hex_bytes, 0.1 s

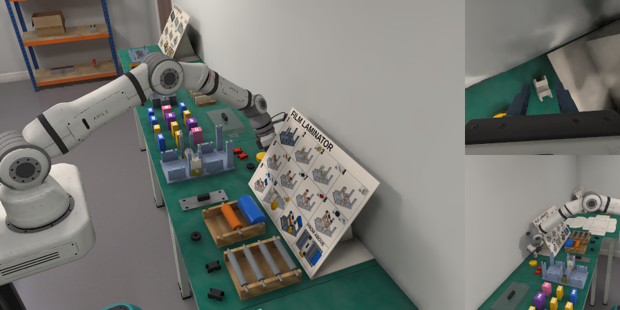R 149 757 1108, 41 89 -20, -6 -19 -98, 41. Base. Camera 789, -1 55 84, 100 3 0

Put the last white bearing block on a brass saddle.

805801803800800800E6C800800800
